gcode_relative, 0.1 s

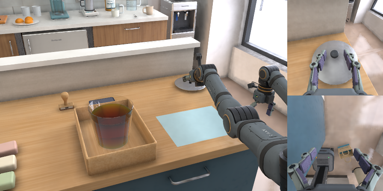R 641 -217 795, 0 0 -100, 0 -100 0, 106. L 861 32 938, 83 -19 -52, -22 -97 0, 54. Camera -190 655 1503, 83 -30 -48, -34 -94 0

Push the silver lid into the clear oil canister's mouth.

T2 G91 G1 X0.6 Y0.3 Z0.1
